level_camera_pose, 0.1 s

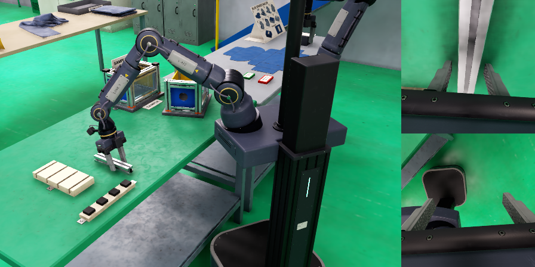R 462 536 1843, 0 100 0, 92 0 38, 110. L -323 866 1310, 22 97 -14, 54 0 84, 52. Base. Camera 888, 0 49 87, 100 0 0
R616634711500600500592500538110 L419716578522597486554500584052 B500500500

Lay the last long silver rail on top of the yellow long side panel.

L419716577522597486554500584020
